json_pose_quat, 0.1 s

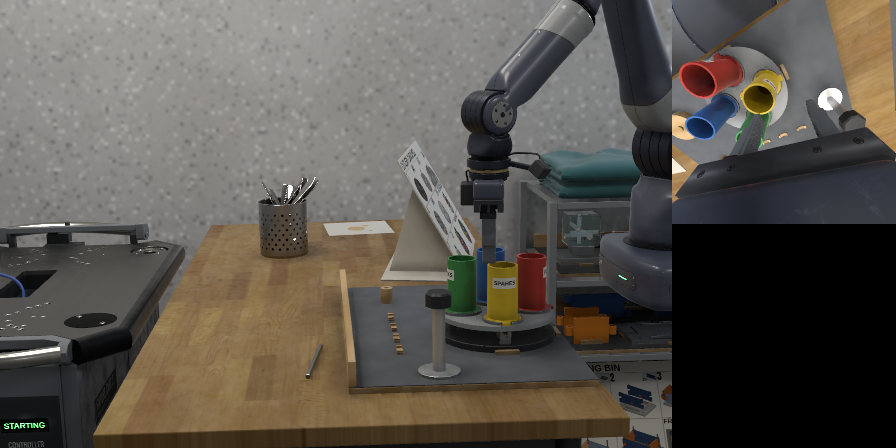R 421 149 184, 0 -1 -100, 21 98 -1, 63. Base. Camera 752 1704 534, -5 -98 -19, -100 6 -3
{"arm": {"position": [0.421, 0.149, 0.184], "rotation": [0.002, -0.108, -0.994, 0.003], "gripper": 0.063}, "base": [0.000, 0.000, 0.000]}

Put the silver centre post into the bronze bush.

{"arm": {"position": [0.452, 0.178, 0.184], "rotation": [-0.001, -0.125, -0.992, 0.000], "gripper": 0.066}}
